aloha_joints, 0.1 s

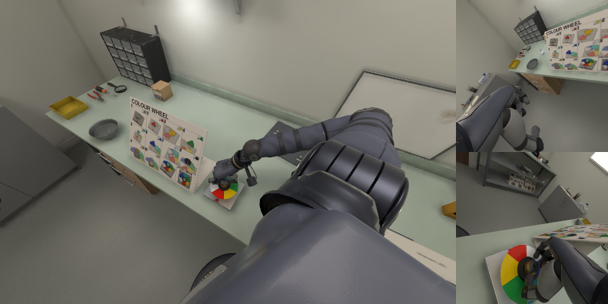R joints -7 74 -33 121 59 -31 -11, 347 -272 69, 0 -1 -100, 65 76 -1, 21, tips 16 21 107, 17 72 108, 7 43 74, -10 40 66, -22 39 59. L joints 68 61 -57 120 68 -75 32, 511 221 337, 0 0 -100, -92 39 0, 31, tips 16 -15 107, 16 -79 108, 6 -44 74, -10 -40 66, -21 -39 59. Torso joints 798. Head -45 52. Camera 104 -53 703, 43 -44 -79, -71 -71 0
[1.188, 1.073, -0.998, 2.092, 1.191, -1.309, 0.557, 0.32, 0.016, -0.015, 0.107, 0.016, -0.079, 0.108, 0.006, -0.044, 0.074, -0.010, -0.040, 0.066, -0.021, -0.039, 0.059, -0.119, 1.297, -0.582, 2.120, 1.036, -0.536, -0.184, 0.22, 0.016, 0.021, 0.107, 0.017, 0.072, 0.108, 0.007, 0.043, 0.074, -0.010, 0.040, 0.066, -0.022, 0.039, 0.059, 0.798, -0.785, 0.908]

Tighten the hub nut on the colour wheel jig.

[1.189, 1.073, -0.998, 2.091, 1.192, -1.309, 0.557, 0.33, 0.016, -0.015, 0.107, 0.015, -0.079, 0.108, 0.006, -0.044, 0.074, -0.010, -0.041, 0.066, -0.021, -0.039, 0.059, 0.041, 1.297, -0.688, 2.036, 1.444, -0.611, -0.738, 0.22, 0.016, 0.021, 0.106, 0.016, 0.072, 0.108, 0.007, 0.043, 0.074, -0.010, 0.040, 0.066, -0.022, 0.040, 0.059, 0.798, -0.784, 0.908]
